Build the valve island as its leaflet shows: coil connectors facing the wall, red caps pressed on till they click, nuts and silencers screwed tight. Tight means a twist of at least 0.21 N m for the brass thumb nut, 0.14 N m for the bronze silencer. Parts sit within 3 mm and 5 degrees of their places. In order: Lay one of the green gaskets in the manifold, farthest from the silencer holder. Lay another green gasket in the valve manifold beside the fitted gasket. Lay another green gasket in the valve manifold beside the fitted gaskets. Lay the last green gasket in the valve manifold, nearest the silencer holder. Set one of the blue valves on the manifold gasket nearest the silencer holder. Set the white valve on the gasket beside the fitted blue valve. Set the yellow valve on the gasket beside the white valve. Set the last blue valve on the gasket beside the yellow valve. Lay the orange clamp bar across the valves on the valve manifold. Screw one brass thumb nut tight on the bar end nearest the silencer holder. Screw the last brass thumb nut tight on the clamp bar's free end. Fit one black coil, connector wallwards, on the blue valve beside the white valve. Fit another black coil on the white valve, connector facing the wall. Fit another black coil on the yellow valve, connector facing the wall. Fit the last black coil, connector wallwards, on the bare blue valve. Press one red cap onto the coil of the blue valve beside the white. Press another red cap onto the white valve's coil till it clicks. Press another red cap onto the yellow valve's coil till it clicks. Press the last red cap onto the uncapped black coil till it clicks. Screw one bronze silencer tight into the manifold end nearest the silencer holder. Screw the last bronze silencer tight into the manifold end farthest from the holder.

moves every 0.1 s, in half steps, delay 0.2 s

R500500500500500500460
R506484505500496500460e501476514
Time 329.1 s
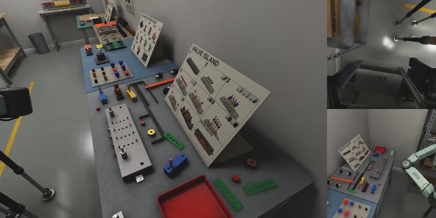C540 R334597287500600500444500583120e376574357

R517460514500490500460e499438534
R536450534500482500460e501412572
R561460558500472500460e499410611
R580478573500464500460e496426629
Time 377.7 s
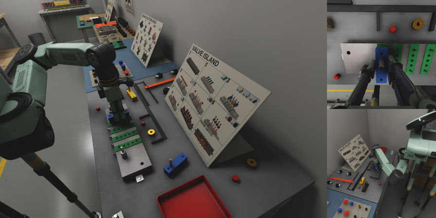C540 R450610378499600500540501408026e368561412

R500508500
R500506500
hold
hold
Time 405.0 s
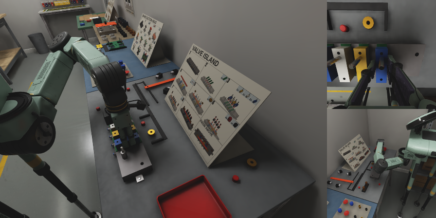C540 R464613347500600500540500408026e405553415

R500500500500500500510
R500500500500500500507
hold
hold
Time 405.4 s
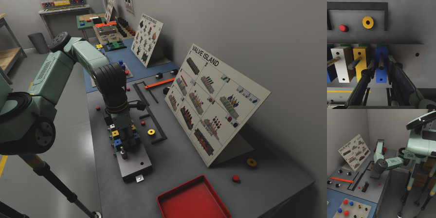C540 R464613347500600500540500408032e405553415

hold
hold
R500478500
R500452500
R500434500
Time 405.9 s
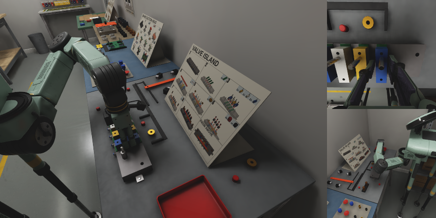C540 R464611347500600500540500408033e404553414

R500426503500500500505
R504420517
R511420536500500503500
R522432569e485504502
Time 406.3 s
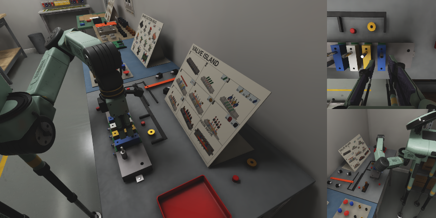C540 R464596348500600500540500408036e402548412

R529450597500498503500e481520510
R533472614
R536486619
R538496621502498501500e476496497
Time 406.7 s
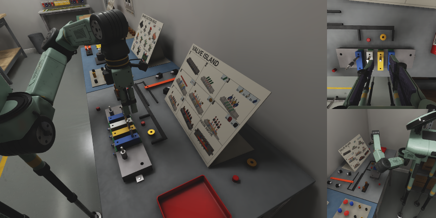C540 R471584369499600499541500409038e398550414

R536500622e480490496
R535500621503498500500
R538502621501498498500
R538504624502498501500e516502500
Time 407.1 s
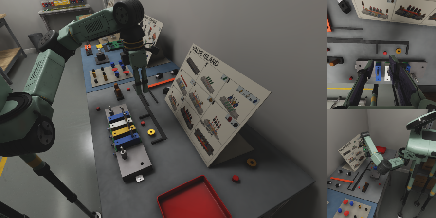C540 R477583392498600499542500409038e396551414

R536504622502498501500e519482493
R538506624503498500500e528490495
R537512625e540504500
R536520622503498500500
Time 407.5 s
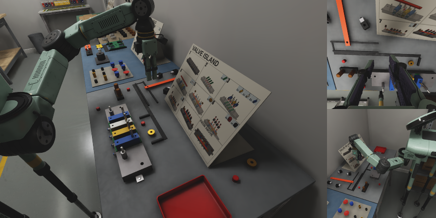C540 R485583417498600498543499410038e401551414

R535524618
R535534615503498500500
R534546613
R533564606503498500500
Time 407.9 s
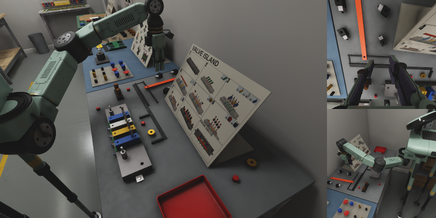C540 R493588443497600497545499410038e414554414

R527578593504498501500
R520588571504498501500
R513588546
R509576526
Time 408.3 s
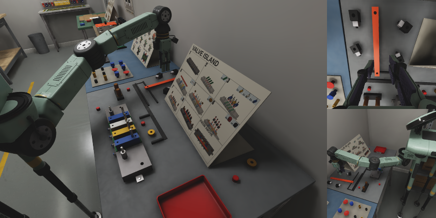C540 R498603462497600497546499411038e429562412

R504556511
R502530504
R499512502
R500502500
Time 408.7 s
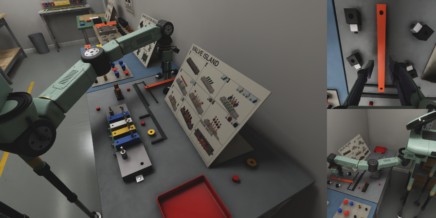C540 R499616465497600498546500411038e429568413

hold
R500504500
R500522500
R502538501
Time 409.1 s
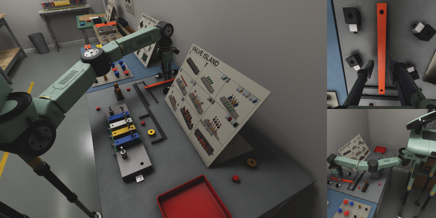C540 R499616465497600499546500411038e429569413

R502534501
R501522498
R500510500
hold
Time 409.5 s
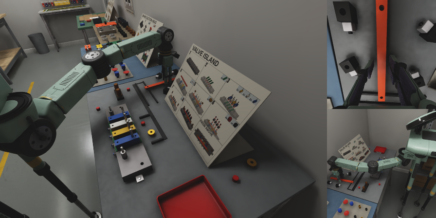C540 R500623465497600499546500411038e428572414

hold
R500498500500498500481
hold
hold
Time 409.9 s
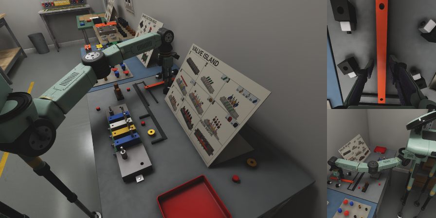C540 R500623465497600499546500411037e428572414

hold
hold
hold
hold
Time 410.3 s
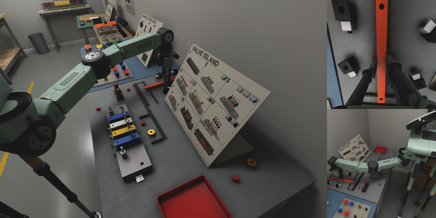C540 R500623465497600499547500412022e428572414

R500500500500500500495
hold
hold
hold
hold
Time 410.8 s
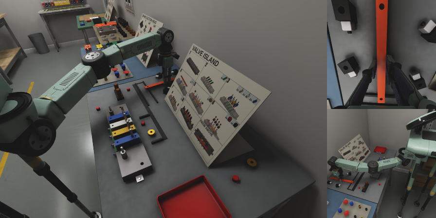C540 R500623465497600499547500412022e428572414

R500488500
R501474498
R500454494500498500500
R495438488500492500500
R484422470500480500500
R474414448500468500500
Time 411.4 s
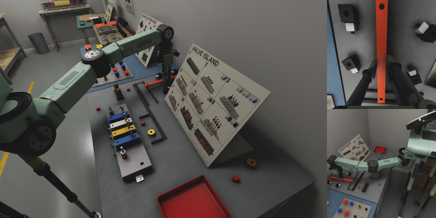C540 R499614464497600499549500413022e428568414

R465426427501462498500
R459442413500460500500
R455460405499460502500
R454470401497460500500
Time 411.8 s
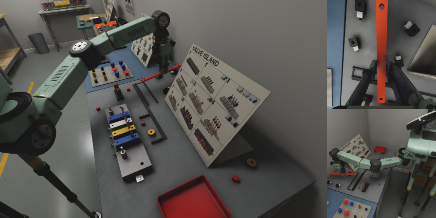C540 R494600452498600500567501426022e413558415

R452480397497460500500
R451486396497460500500
R451492396497460500500
R452496397497462500500
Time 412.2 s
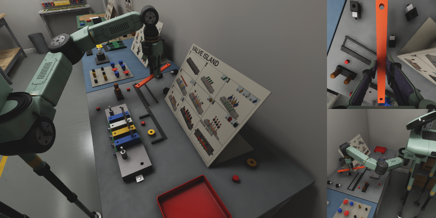C540 R484594431498600500586501449022e396553415

R451498396497460500500e445482487
R451500396499460502500e448480484
R452500394499460502500e458492490
R450500393497460500500e464504495
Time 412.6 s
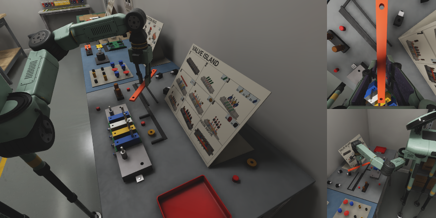C540 R473593409499600500597501476022e384548411

R451500396498460499500e467500492
R452500397497460500500e477504496
R452500394497460500500e484502497
R454502398497462500500e493506502
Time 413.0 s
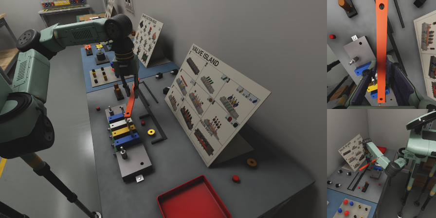C540 R463593386500600501600500506022e377548410

R455508405499464502500e493496499
R464518420497468500500e492486491
R475528446497478500500e492488491
R487532470497490500500e496500499
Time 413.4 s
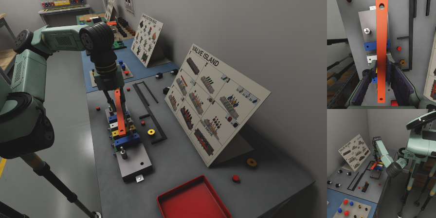C540 R453595366500600501594500533022e375546408

R493522486
R498508496
hold
hold
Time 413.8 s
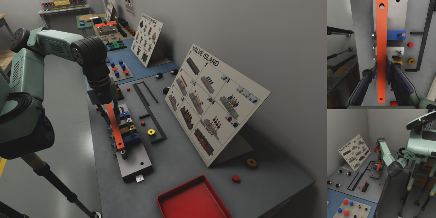C540 R450600360500600499592500540022e374546408

R503502500501498498500
R503504500
R501508498
R500514500
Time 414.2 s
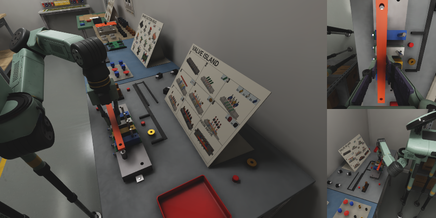C540 R451601360500600500591500540022e374546408

R500518500
R500520500
R500520500
R500518500
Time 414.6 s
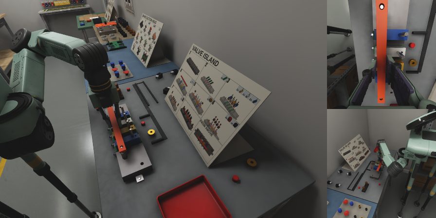C540 R451604360500600500592500540022e375547409

R500514500
R500512500
hold
hold
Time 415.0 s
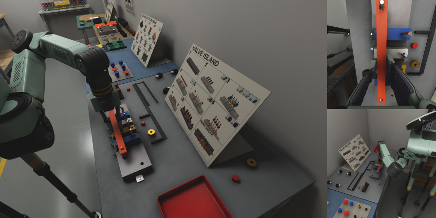C540 R451607360501600499592500540022e375548409

R502506501
R502504501
R500502500
R498502499
hold
R500502497
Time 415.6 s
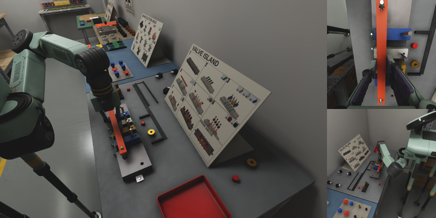C540 R451607360501600499592500540022e374548409

R500502500
R499502504
R500502503
R500504500
R501506498
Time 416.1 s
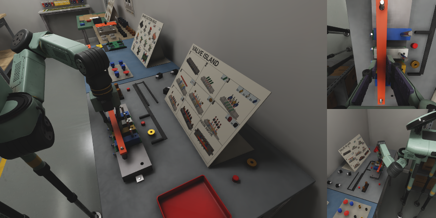C540 R451607360501600500592500540022e374548409

R501510498
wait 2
R501500498
R501490498
R500476500
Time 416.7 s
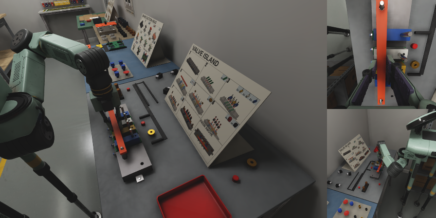C540 R451607360500600500592500540022e375547409

R500468500e503496500
R500470500e507504504
R500480500e510510506
R500490500e506508505
